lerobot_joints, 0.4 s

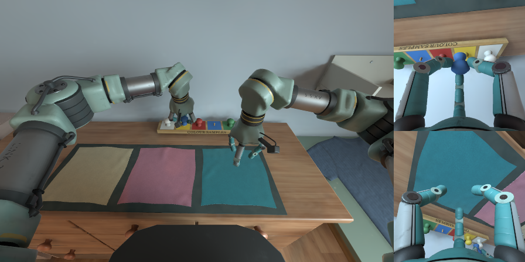R joints 93 37 -83 114 -125 119 128, 443 -145 1000, 0 0 -100, 1 100 0, 53, tips 0 -35 146, 30 17 146, -30 17 146. L joints 97 17 -94 81 -132 93 153, 647 58 1000, 40 -2 -92, -38 91 -18, 30, tips 0 25 145, 19 -11 145, -19 -11 145. Torso joints 360. Base. Head 0 41. Camera 111 4 1402, 75 0 -66, 0 -100 0
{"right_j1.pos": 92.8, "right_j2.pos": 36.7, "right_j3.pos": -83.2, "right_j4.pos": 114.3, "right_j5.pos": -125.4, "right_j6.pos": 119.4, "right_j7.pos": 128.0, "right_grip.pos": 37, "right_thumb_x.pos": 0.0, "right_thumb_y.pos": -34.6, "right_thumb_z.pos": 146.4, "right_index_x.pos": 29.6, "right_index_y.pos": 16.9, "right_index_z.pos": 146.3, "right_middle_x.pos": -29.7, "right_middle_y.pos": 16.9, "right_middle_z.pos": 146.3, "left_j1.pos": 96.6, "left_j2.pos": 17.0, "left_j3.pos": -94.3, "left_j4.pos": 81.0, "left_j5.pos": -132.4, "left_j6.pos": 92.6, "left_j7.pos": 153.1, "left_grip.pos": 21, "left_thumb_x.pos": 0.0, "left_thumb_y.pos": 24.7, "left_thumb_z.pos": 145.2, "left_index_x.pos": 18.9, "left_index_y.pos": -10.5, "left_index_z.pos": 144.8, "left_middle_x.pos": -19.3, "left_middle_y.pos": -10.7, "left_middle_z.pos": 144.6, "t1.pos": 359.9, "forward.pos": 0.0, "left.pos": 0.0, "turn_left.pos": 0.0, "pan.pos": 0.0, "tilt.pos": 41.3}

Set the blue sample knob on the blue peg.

{"right_j1.pos": 92.9, "right_j2.pos": 36.0, "right_j3.pos": -83.2, "right_j4.pos": 114.1, "right_j5.pos": -125.5, "right_j6.pos": 119.6, "right_j7.pos": 128.4, "right_grip.pos": 37, "right_thumb_x.pos": 0.0, "right_thumb_y.pos": -34.7, "right_thumb_z.pos": 146.4, "right_index_x.pos": 29.8, "right_index_y.pos": 17.2, "right_index_z.pos": 146.2, "right_middle_x.pos": -29.9, "right_middle_y.pos": 16.9, "right_middle_z.pos": 146.2, "left_j1.pos": 96.5, "left_j2.pos": 17.6, "left_j3.pos": -94.2, "left_j4.pos": 81.4, "left_j5.pos": -132.4, "left_j6.pos": 92.4, "left_j7.pos": 153.0, "left_grip.pos": 10, "left_thumb_x.pos": 0.0, "left_thumb_y.pos": 12.3, "left_thumb_z.pos": 139.8, "left_index_x.pos": 3.8, "left_index_y.pos": -0.6, "left_index_z.pos": 136.5, "left_middle_x.pos": -3.9, "left_middle_y.pos": -2.5, "left_middle_z.pos": 136.6, "t1.pos": 359.9, "forward.pos": 0.0, "left.pos": -99.1, "turn_left.pos": 0.1, "pan.pos": 0.1, "tilt.pos": 41.3}
